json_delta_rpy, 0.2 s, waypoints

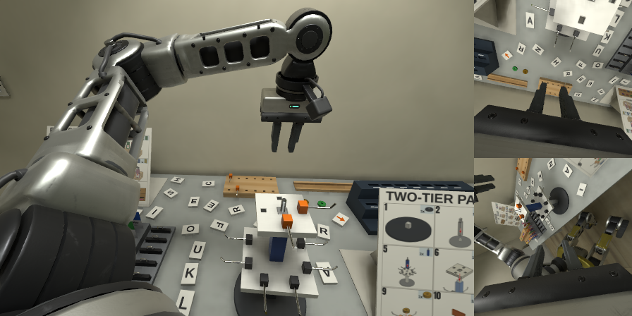R 304 -108 1132, -17 68 -71, 18 -68 -71, 36. L 429 281 1095, 15 16 -97, -71 70 1, 26. Base. Head 48 29. Camera 101 68 1274, 58 65 -49, 74 -67 0

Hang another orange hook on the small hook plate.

{"right": {"position": {"x": 0.0, "y": -0.1, "z": -0.1}, "rotation": {"roll": 0.1, "pitch": 0.0, "yaw": 0.0}}, "left": {"position": {"x": 28.9, "y": 33.8, "z": -13.6}, "rotation": {"roll": -1.2, "pitch": 1.0, "yaw": 0.0}}}
